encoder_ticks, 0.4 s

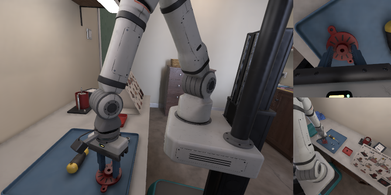R joints -49 33 128 0 20 -28, 325 309 810, 0 0 -100, 98 -22 0, 43. Torso joints 484. Base. Camera 156 613 1164, 19 -93 -31, -97 -22 6
1486,2423,3500,2046,2272,1732,43,484,0,0,2048

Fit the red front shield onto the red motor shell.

1487,2424,3501,2046,2270,1731,0,484,0,0,2048
